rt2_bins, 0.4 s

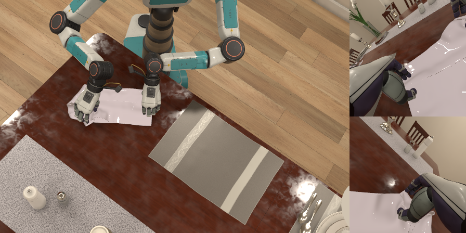R 506 -382 31, 4 -4 -100, 77 -64 5, 47, tips 16 15 122, 21 76 123, 4 78 123, -13 79 120, -27 81 107. L 493 -149 19, -1 0 -100, -98 17 1, 33, tips 15 -22 122, 21 -70 123, 4 -72 123, -12 -70 120, -28 -65 108. Camera 1191 -333 1557, -38 18 -91, 17 98 12

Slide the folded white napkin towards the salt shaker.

0 126 130 127 128 128 128 155 128 132 128 128 124 128 128 124 128 128 123 128 128 125 129 128 128 128 128 128 128 202 128 124 128 128 134 127 128 132 128 128 134 128 128 132 128
